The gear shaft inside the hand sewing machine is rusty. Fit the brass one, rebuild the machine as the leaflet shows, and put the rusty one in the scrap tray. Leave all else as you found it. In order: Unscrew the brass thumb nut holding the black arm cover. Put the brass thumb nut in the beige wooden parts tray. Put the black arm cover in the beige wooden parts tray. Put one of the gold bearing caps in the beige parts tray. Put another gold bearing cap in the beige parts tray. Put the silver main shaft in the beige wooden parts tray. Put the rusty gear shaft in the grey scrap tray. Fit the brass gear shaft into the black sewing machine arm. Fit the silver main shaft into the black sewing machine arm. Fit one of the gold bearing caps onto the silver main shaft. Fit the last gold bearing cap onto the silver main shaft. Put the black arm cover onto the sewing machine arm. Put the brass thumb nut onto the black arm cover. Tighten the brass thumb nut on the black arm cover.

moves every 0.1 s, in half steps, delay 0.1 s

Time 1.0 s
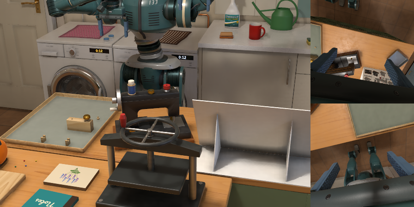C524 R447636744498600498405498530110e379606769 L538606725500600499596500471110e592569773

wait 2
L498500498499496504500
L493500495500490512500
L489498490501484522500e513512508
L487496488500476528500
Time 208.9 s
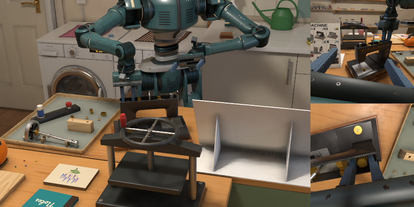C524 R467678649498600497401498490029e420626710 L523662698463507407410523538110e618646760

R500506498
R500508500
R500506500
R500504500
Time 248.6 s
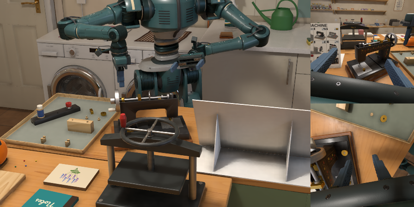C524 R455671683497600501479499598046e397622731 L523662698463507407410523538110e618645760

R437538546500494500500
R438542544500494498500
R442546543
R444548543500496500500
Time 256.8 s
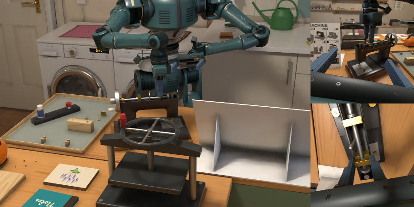C524 R497670652497600501490498599033e441627701 L523662698463507407410523538110e618645760

R500506502
R500506502
R498506502
hold
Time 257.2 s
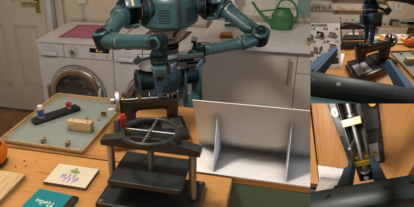C524 R497671653497600501490498599033e441627701 L523662698463507407410523538110e618645760

hold
hold
R502500500
R502502502
R502504502
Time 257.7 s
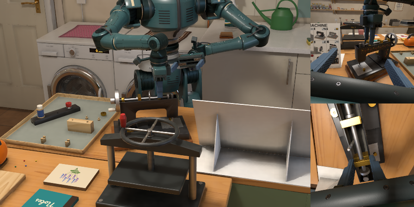C524 R497672653497600501490498599033e440628702 L523662698463507407410523538110e618645760

R500504500
R500504500
R500506500
R500506500
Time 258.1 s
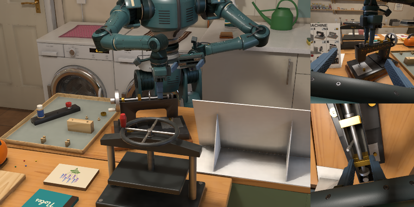C524 R497672653497600501490499599033e440628702 L523662698463507407410523538110e618645760

R498508500
R500506500
hold
hold
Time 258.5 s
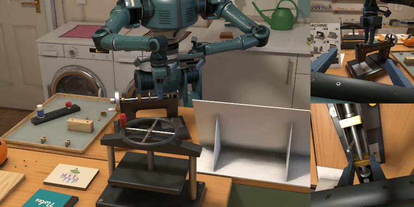C524 R497673653497600501490499599033e440628702 L523662698463507407410523538110e618645760

R500506502
hold
hold
R501504504
R501502504
R501500504
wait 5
R501498504
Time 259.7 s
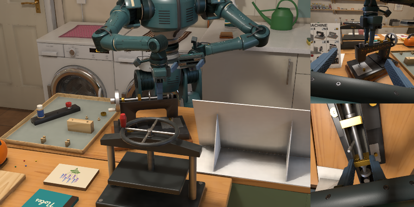C524 R497673653497600501490499599033e440628702 L523662698463507407410523538110e618645760

hold
R501496504
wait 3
R501498504
hold
hold
R501500504502500500514
R501500504502500500511
hold
hold
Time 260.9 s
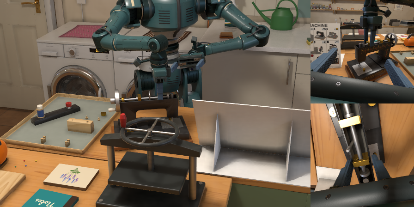C524 R497673653497600502490498599044e440628702 L523662698463507407410523538110e618645760

hold
hold
R500490498
R500480498500500500505
R500466500
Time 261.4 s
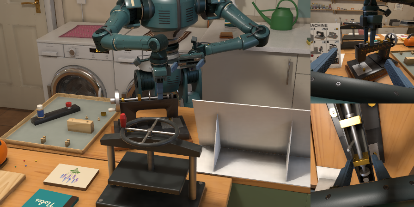C524 R497672653497600502490498599045e441628702 L523662698463507407410523538110e618645760

R498456500500500500505
R486452496
R471456494500500500508
R458466494
